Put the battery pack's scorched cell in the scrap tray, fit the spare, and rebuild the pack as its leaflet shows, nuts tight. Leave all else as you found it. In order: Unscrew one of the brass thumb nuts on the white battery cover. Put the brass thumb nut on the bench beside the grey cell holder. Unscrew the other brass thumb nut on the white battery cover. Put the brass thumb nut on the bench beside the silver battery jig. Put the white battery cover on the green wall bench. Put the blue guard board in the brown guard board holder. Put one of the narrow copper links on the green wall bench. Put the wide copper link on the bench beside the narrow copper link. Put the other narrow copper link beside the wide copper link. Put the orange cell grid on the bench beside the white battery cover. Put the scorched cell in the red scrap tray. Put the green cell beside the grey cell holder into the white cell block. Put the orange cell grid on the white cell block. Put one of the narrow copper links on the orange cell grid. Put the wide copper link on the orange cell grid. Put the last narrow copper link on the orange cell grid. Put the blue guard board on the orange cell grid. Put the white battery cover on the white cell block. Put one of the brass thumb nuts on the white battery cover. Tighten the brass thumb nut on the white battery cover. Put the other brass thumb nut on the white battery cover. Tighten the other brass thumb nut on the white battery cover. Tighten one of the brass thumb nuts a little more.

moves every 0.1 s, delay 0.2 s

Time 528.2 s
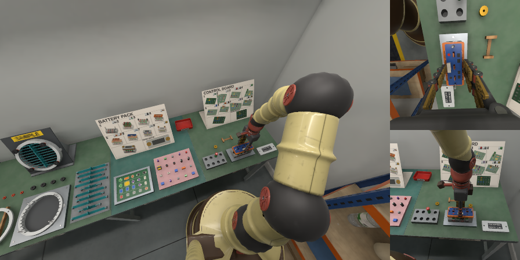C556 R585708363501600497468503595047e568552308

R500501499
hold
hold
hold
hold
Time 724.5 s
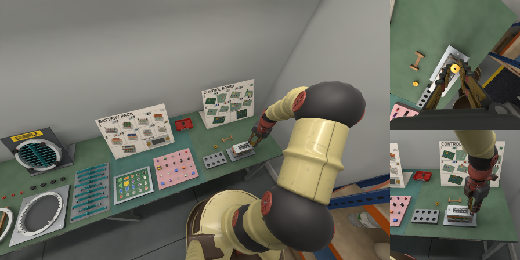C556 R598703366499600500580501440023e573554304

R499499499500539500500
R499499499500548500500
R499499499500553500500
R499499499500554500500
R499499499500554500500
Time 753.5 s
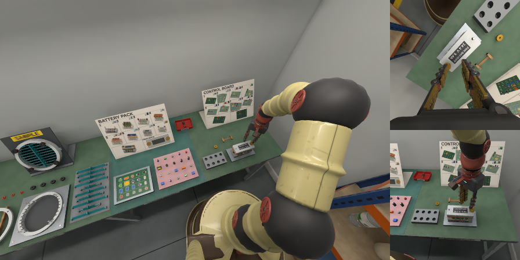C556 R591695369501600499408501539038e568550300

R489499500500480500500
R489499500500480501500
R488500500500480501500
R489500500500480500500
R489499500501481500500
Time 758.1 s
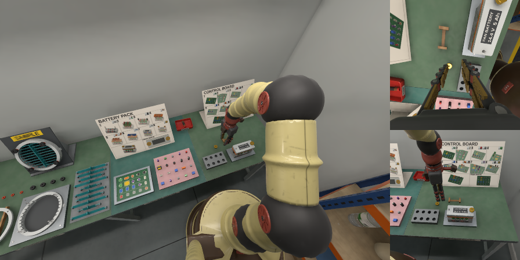C556 R551702370500600501555501416038e552552305

R489508501500480501500
R489508501500480501500
R490508501501482500500
R491509501501484500500
R493510501500489500500
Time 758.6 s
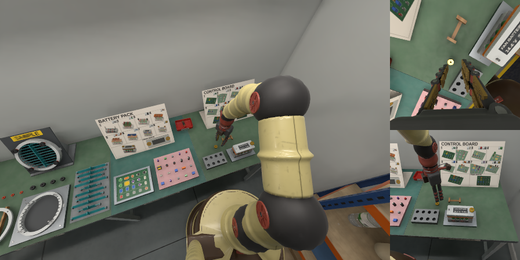C556 R546707371500600500581500441038e549555309

R495512501500494501500
R497515500
R498517499500499500500
R499516499
R500514500
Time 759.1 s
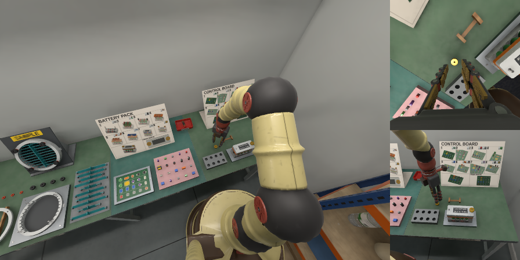C556 R543714371500600500588501452038e547560314

R501512500
R501510500501500501500
R501506499
R501503498
hold
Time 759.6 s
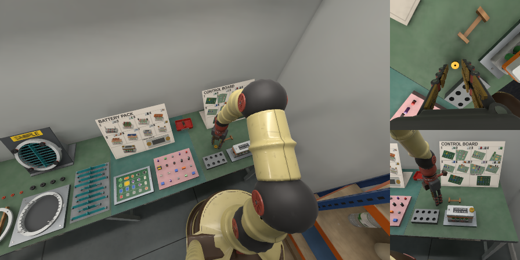C556 R542722372499600500588501453038e547564317

hold
hold
R501501499500499500503
R500503499500499500496
R500505498500499500500
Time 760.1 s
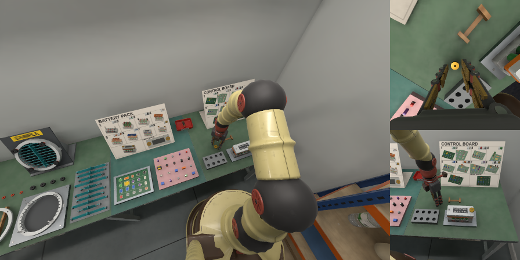C556 R542723372499600501588501453038e547564318

R500506498
R501506498500499500506
R501505499
R501503499
R501501499
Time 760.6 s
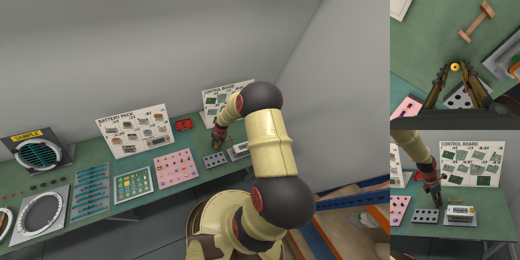C556 R542726371500600500589501455034e547566320

hold
hold
R501499499500500500481
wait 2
Re501505494
hold
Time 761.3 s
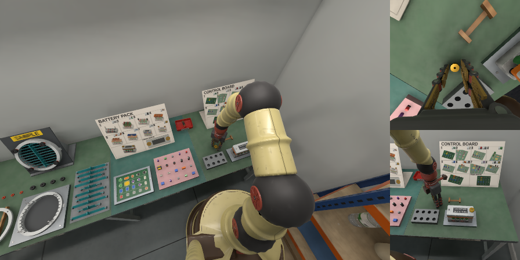C556 R542727371500600500589500455032e547567320

hold
hold
hold
hold
hold
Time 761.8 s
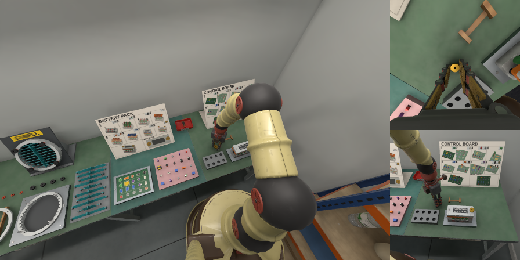C556 R542727371500600500589500455023e547567319

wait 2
R501497499
R500495500
R500492500
R500489499
R501484499
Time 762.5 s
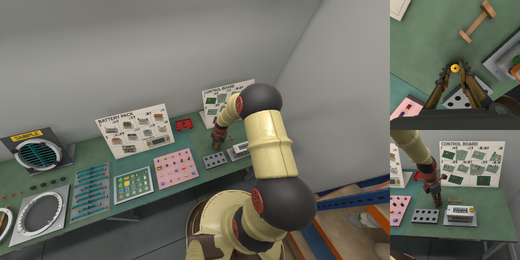C556 R542726371500600500589500455023e547567318

R501479499
R502474499e502489487
R504471497
R507469495500501500500
R511466495
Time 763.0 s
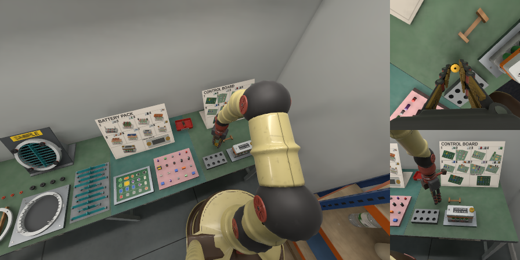C556 R543715371500600501589501455023e548560312

R514467494
R517469493499501500500
R520474491
R523479489
R525484486
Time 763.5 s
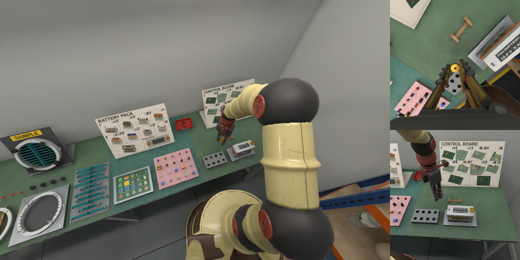C556 R549700368499600501588501453023e551550301

R526486486
R526487486
R524488488
R520491489
R517494491
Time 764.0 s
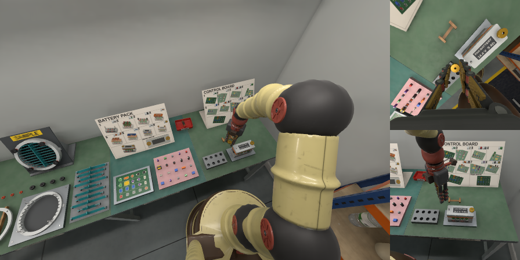C556 R562693362499600501588501453023e556546293

R514497492
R513498493
R512498493
R511498493
R508498494
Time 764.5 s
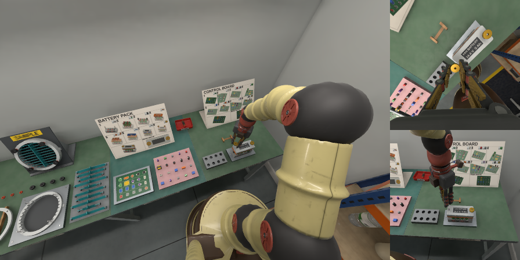C556 R569692358499600500588501453023e558545290

R505498496
hold
hold
hold
R500501499
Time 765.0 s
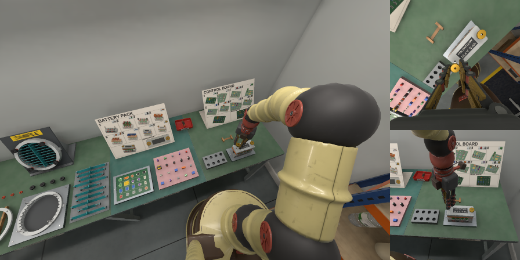C556 R571692357500600500588500453023e559544289

R501504499
R501506499
R501506499
R501505499
R501505499
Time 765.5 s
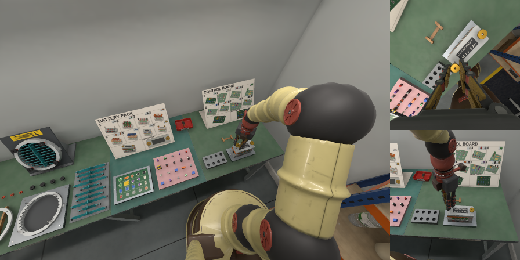C556 R571694357500600500588500453023e559545291

R501506499
R500507498
R500506499
R500504499501500500500
R500502499
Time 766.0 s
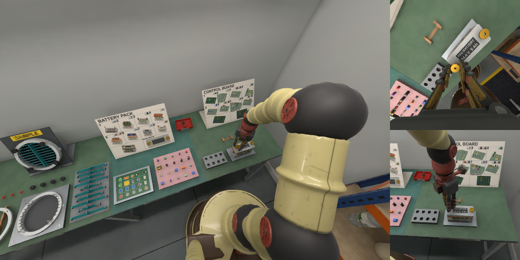C556 R571698357500600500588500453023e560547294

R500501498
hold
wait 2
R500499500
hold
R500500499
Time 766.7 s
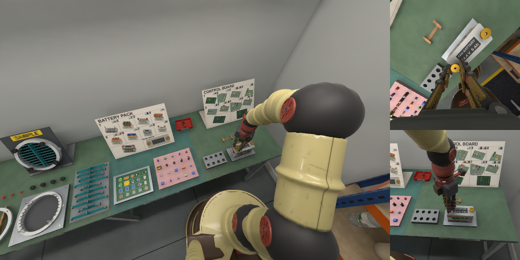C556 R571699357500600501588501453023e560548294

R500500499
R500501499
R500501499
R500501499
R500500498
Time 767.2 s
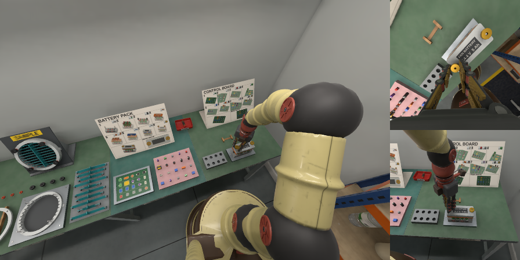C556 R571700357500600501588501453023e560548295

R500500498
R500501498
R500501499
hold
hold
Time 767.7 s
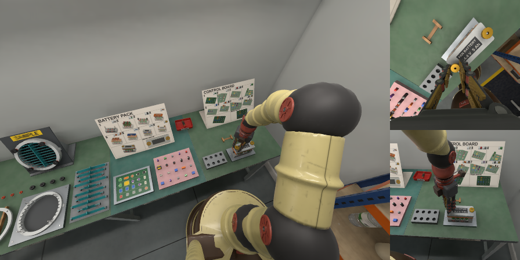C556 R571701357500600501588501453023e560549295

R501499499
hold
hold
R501500499
R501500499500502500500
R501500499500512500500
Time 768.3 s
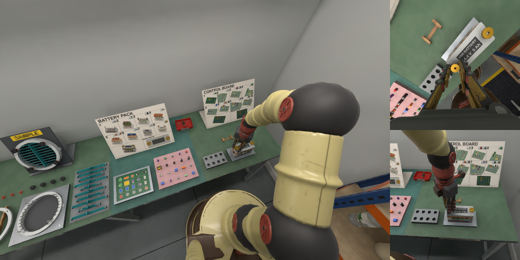C556 R571702357500600501588501453023e560549296

R501500500500524500500
R501500500500538500500
R501500499500548500500
R501500499500554500500
R501500499500555500500
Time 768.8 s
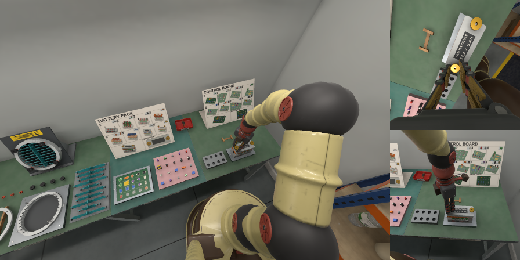C556 R571702357500600501556501417023e560549296

R501500499500555500500
R501500499500555500500
R501500499500555500500
R501500499500554500500
R501500499500554500500
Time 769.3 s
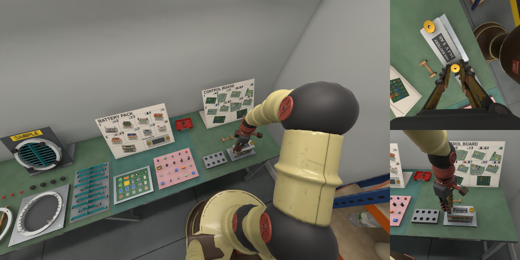C556 R571702358501600500465501406023e560549296

R501500499500555500500
R501500499500555500500
R500500498500555500500
R500500499500555500500
R500500499500555500500
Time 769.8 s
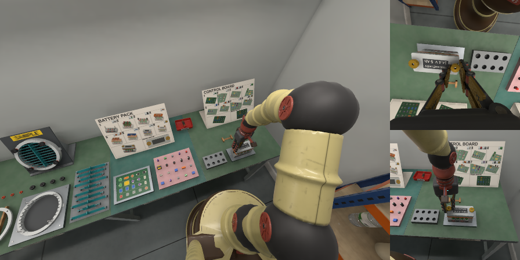C556 R571702358501600500403501474023e560549297

R501500499500554500500
R501500499500554500500
R501500499500554500500
R501500499500555500500
R501500499500555500500
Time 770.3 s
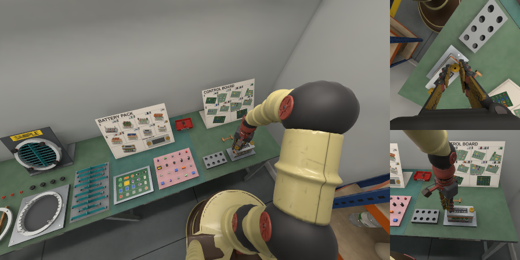C556 R572702359500600499423501563023e561549297

R501500499500554500500
R501500499500554500500
R501500499500555500500
R501500499500555500500
R501500499500554500500
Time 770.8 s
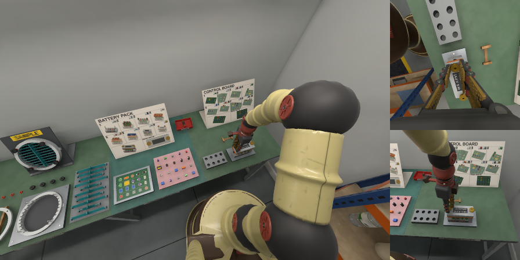C556 R572702358499600499507501600023e561548297

R501500499500554500500
R501500499500554500500
R501501499500554500500
R501501499500553500500
R501500499500545500500
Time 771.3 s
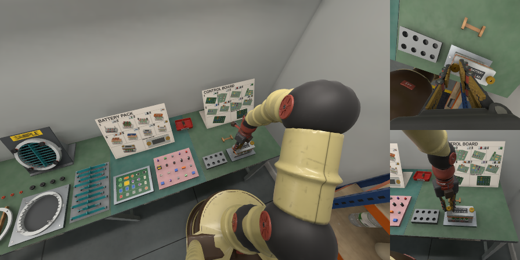C556 R572702357499600500585501553023e560548297

R501500499500535500500
R501500499500520500500
R501500499500509500500
hold
hold
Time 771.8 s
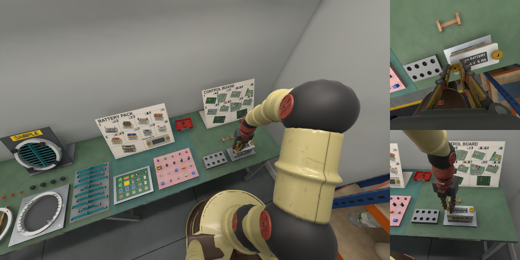C556 R572702357499600501600501503023e560548297

R501501499500500500514
R501501499500500500512
hold
R501500499
hold
hold
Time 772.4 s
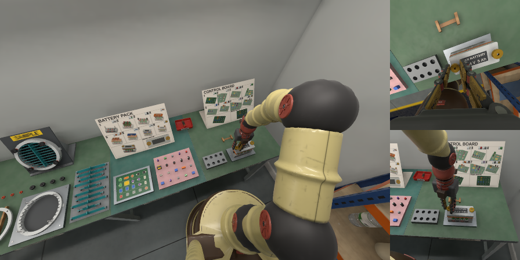C556 R572702357499600500600501503034e560549297

R500498499500498500500
R500498499500488500500
R500499499500476500500
R500499499500462500500
R501499499500452500500
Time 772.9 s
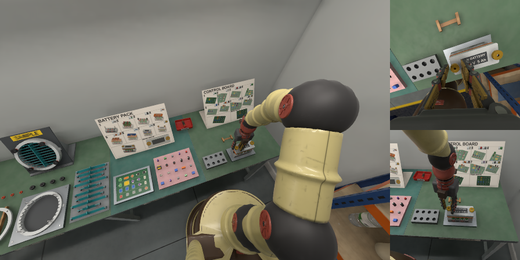C556 R572702357499600500599501513035e560548297

R501498499500448500500
R500498499500447500500
R500499499500446500500
R500499498500446500500
R500499498500447500500
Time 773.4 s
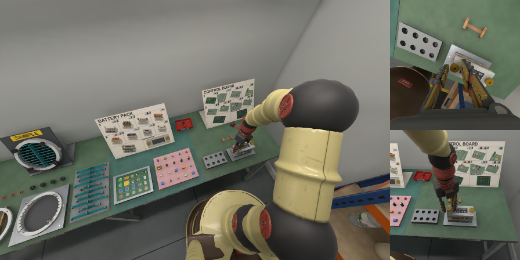C556 R572702357499600500555501583035e560548297

R500498499500447500500
R501498499500446500500
R501498499500446500500
R501499499500447500500
R501499499500447500500
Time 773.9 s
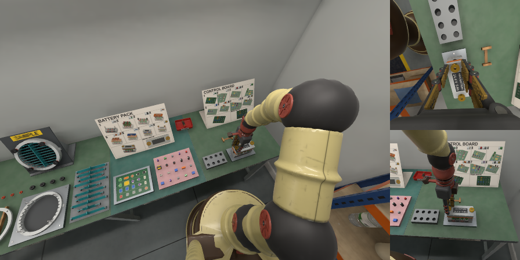C556 R572702358500600499465501594035e560548297

R501499499500446500500
R501499499500446500500
R501499499500447500500
R501498500500447500500
R500498500500446500500
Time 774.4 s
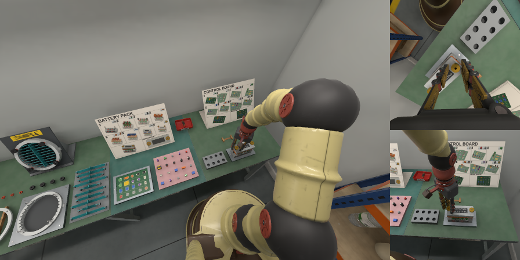C556 R572702358501600500404501527035e561548297

R500498499500446500500
R500498499500446500500
R500498500500447500500
R500499500500447500500
R500499499500446500500
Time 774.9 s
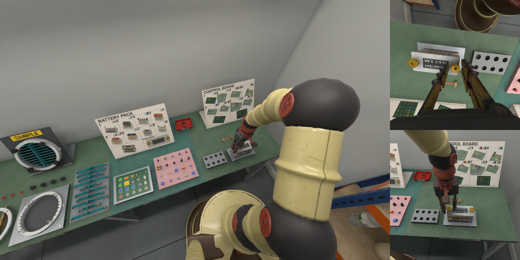C556 R571702358501600500422501437035e561548298

R500498499500446500500
R500498499500447500500
R500499499500447500500
R500499499501446500500
R499498499501446500500
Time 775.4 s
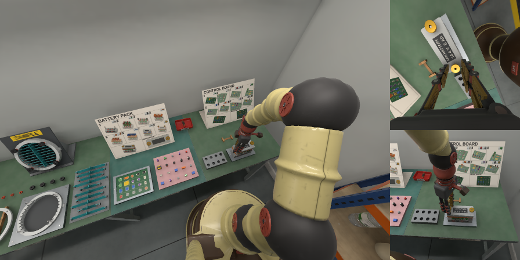C556 R571702357500600500504500400035e561548298

R499498499500448500500
R500499499500456500500
R500499500500467500500
R500499499500481500500
R500498499500492500500
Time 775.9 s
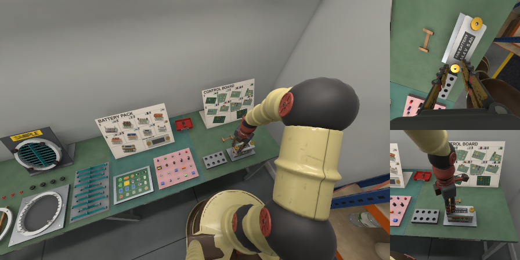C556 R571702357500600501579501438035e560548298

hold
hold
hold
R501499499500500500480
hold
R500499499
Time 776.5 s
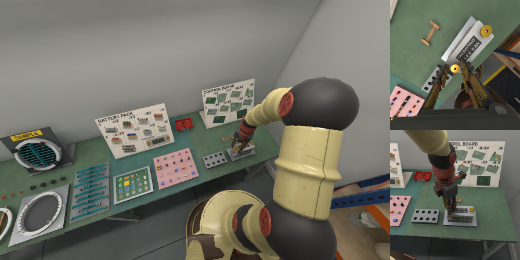C556 R571702357500600501585500448035e560548298

hold
hold
hold
hold
hold
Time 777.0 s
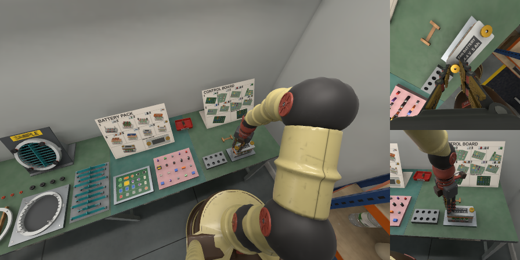C556 R571702357500600501585501448024e560548298

hold
hold
R501498499500511500500
R501498499500525500500
R501498499500539500500
R501498499500548500500
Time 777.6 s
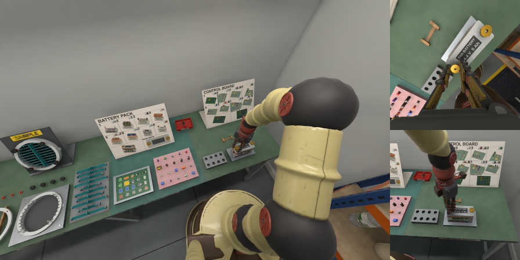C556 R571702357500600501580501440023e561548298

R501498499500553500500
R501498500500554500500
R501498499500554500500
R501498499500554500500
R500498499500554500500
